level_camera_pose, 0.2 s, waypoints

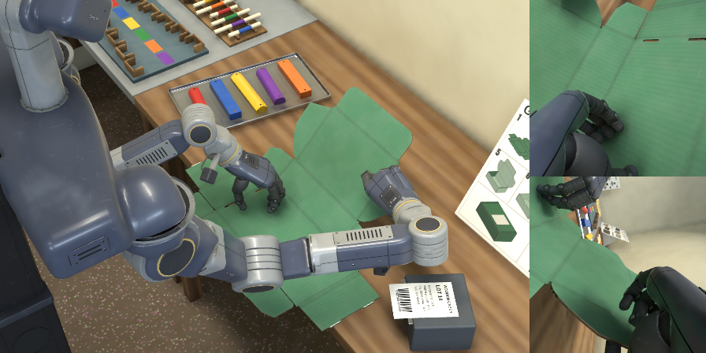R 210 1145 1105, 26 63 73, -71 -39 59, 18, tips 16 24 107, 17 70 108, 6 44 74, -10 40 66, -22 39 60. L -57 1239 1160, -4 100 0, -100 -4 5, 43, tips 15 -19 125, 21 -77 126, 4 -77 126, -12 -75 122, -28 -77 109. Base. Camera 1259, -2 70 71, 100 3 0
R553786526526563573429461559018t500500500i500500500m500500500r500500500l500500500 L486810540496600500400496505043t500500500i500500500m500500500r500500500l500500500 B500500500

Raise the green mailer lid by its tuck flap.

R549783524528558576424465554015t500503499i500499500r500500499l501500499 L485811541495600500400495505044i501500500m499499501l500499500 B500500501
